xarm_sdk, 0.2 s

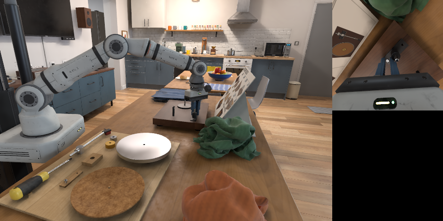R 753 158 62, 1 0 -100, -83 -56 -1, 13. Base. Camera 649 -790 401, -4 94 -33, 100 5 2
arm.set_servo_cartesian([752.7, 157.9, 61.6, -179.7, -0.2, -56.1])
arm.set_gripper_position(100)
base.move(0.0, 0.0, 0.0)

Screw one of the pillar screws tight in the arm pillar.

arm.set_servo_cartesian([753.1, 158.0, 62.1, -179.7, -0.2, -56.0])
arm.set_gripper_position(61)
